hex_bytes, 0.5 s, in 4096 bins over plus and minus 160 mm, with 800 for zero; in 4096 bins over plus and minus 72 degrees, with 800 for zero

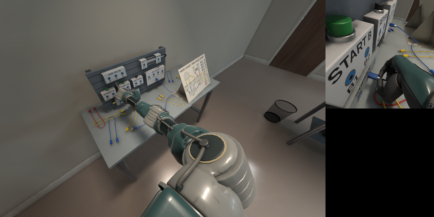R -246 622 674, -30 89 35, 76 0 65, 0, tips 16 38 106, 19 53 108, 7 45 63, -10 42 57, -21 41 51. Base. Head -50 48. Camera 1448, 0 74 67, 100 0 0

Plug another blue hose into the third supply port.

7528437EB800800800FFF8008008007FD7F780D8008008008008137FB800800800809800805800800
